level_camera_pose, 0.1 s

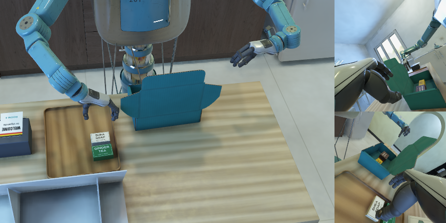R -170 1308 1192, 1 100 1, 99 -1 10, 77, tips 15 1 124, 22 93 125, 4 93 126. L 316 1214 1390, -68 71 -20, 54 66 52, 47, tips 15 -15 125, 21 -78 126, 4 -78 125. Base. Camera 2222, 4 73 68, 100 -5 0
R457827548501600501599499510077t500500500i500500500m500500500 L579803598432571480554566552047t500500500i500500500m500500500 B500500500

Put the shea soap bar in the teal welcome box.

R457837544500600500598500517077t500499500 L579803598432571480554567552047
